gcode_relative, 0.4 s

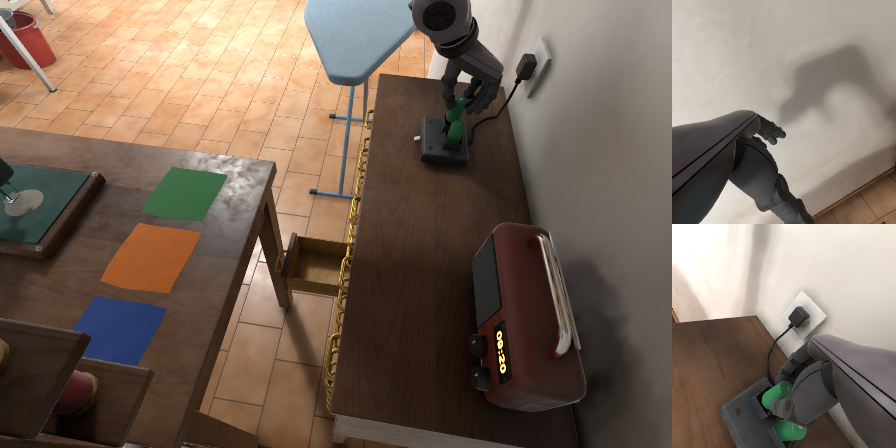R 488 -206 1000, 0 0 -100, 91 42 0, 18, tips 14 30 124, 22 62 126, 5 64 126, -12 56 122, -30 58 109. L 487 386 1192, 0 0 -100, -100 0 0, 96, tips 15 12 123, 26 -105 124, 5 -106 125, -16 -106 122, -40 -102 103. Base. Camera 333 -812 1406, -7 57 -82, 99 15 2

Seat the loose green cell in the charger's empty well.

T1 G91 G1 X2.6 Y0.7 Z-1.1 A0.0 B0.0 C0.0 S3.4
T1 M100 (thumb) 1.6 -0.1 0.2
